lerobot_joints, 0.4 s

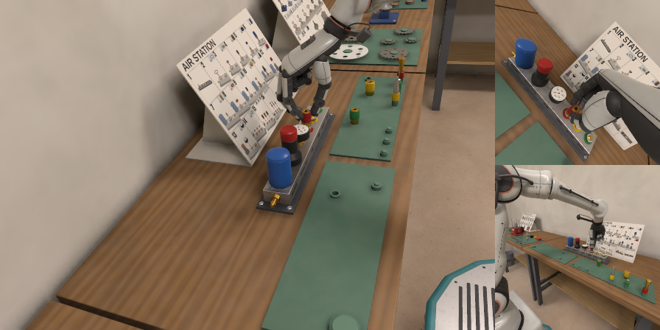R joints 16 10 92 11 60 -64, 663 -73 91, -1 1 -100, 94 35 -1, 16, tips 21 48 176, 33 86 178, 9 85 177, -14 60 80, -31 59 72. Torso joints 249. Base. Camera 396 801 598, 38 -72 -58, -92 -37 -13
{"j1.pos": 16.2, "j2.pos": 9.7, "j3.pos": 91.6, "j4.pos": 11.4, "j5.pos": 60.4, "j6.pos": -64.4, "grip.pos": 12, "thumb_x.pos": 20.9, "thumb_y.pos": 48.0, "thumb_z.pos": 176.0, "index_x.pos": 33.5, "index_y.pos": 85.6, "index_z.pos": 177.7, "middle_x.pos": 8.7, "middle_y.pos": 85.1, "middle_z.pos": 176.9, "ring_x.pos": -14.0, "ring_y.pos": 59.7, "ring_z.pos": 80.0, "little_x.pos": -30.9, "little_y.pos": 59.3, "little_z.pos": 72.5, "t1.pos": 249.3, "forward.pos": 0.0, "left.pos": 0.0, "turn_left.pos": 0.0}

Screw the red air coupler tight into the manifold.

{"j1.pos": 9.8, "j2.pos": 4.4, "j3.pos": 98.1, "j4.pos": -8.0, "j5.pos": 47.3, "j6.pos": -19.5, "grip.pos": 1, "thumb_x.pos": 23.9, "thumb_y.pos": 67.2, "thumb_z.pos": 170.0, "index_x.pos": 31.4, "index_y.pos": 75.8, "index_z.pos": 174.7, "middle_x.pos": 8.7, "middle_y.pos": 78.2, "middle_z.pos": 174.0, "ring_x.pos": -14.3, "ring_y.pos": 61.3, "ring_z.pos": 79.4, "little_x.pos": -30.2, "little_y.pos": 58.8, "little_z.pos": 72.4, "t1.pos": 249.2, "forward.pos": -0.1, "left.pos": -0.2, "turn_left.pos": 0.0}
